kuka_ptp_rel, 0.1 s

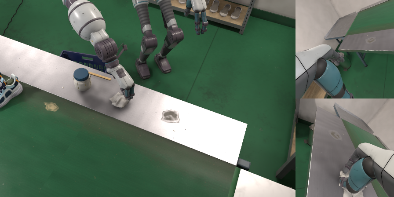R joints -23 112 41 90 99 -29 4, 820 -519 824, 8 1 -100, 97 23 8, 3, tips 22 43 151, 24 77 154, 9 55 83. L joints 138 20 -80 111 68 -99 87, 673 -118 1053, 0 0 -100, -100 0 0, 119, tips 22 14 152, 30 -130 154, 6 -130 154. Torso joints 291. Camera 1678 -797 1997, -55 25 -80, 37 93 4

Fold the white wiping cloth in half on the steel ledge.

R: PTP_REL {A1 0.85, A2 -0.17, A3 0.18, A4 0.08, A5 0.25, A6 -0.98, A7 -0.23}
R: GRIP(11.6)
R: SET_thumb({thumb_x -0.2, thumb_y -3.6, thumb_z 0.1})
R: SET_index({index_x -0.2, index_y 2.9, index_z 0.3})
L: PTP_REL {A1 0.02, A2 0.05, A3 0.03, A4 0.08, A5 0.02, A6 -0.02, A7 0.04}
